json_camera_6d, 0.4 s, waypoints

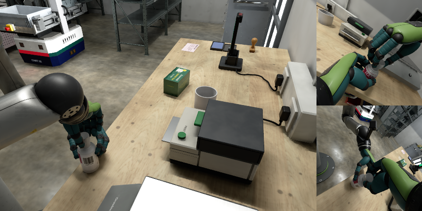R -190 82 547, 1 80 59, -18 -58 79, 21, tips 17 30 124, 21 66 126, 3 65 125, -12 60 121, -27 62 109. L -189 124 580, 19 84 -51, -98 13 -16, 37, tips 15 -21 124, 21 -73 125, 4 -74 125, -13 -73 122, -28 -70 110. Camera 502, -1 -81 -59
{"right": {"position": [-0.190, 0.082, 0.547], "rotation": [-0.984, 0.112, -0.136, -0.176, -0.583, 0.793], "gripper": 0.021, "thumb": [0.017, 0.030, 0.124], "index": [0.021, 0.066, 0.126], "middle": [0.003, 0.065, 0.125], "ring": [-0.012, 0.060, 0.121], "little": [-0.027, 0.062, 0.109]}, "left": {"position": [-0.189, 0.124, 0.580], "rotation": [0.062, -0.530, -0.846, -0.979, 0.133, -0.155], "gripper": 0.037, "thumb": [0.015, -0.021, 0.124], "index": [0.021, -0.073, 0.125], "middle": [0.004, -0.074, 0.125], "ring": [-0.013, -0.073, 0.122], "little": [-0.028, -0.070, 0.110]}}

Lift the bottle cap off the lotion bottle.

{"right": {"position": [-0.190, 0.082, 0.546], "rotation": [-0.985, 0.111, -0.134, -0.174, -0.582, 0.795], "gripper": 0.007, "thumb": [0.021, 0.057, 0.113], "index": [0.019, 0.044, 0.118], "middle": [0.004, 0.055, 0.121], "ring": [-0.013, 0.060, 0.121], "little": [-0.027, 0.062, 0.109]}, "left": {"position": [-0.188, 0.125, 0.581], "rotation": [0.065, -0.529, -0.846, -0.979, 0.131, -0.157], "gripper": 0.022, "thumb": [0.018, -0.065, 0.105], "index": [0.020, -0.048, 0.117], "middle": [0.005, -0.059, 0.121], "ring": [-0.012, -0.066, 0.120], "little": [-0.028, -0.070, 0.109]}}
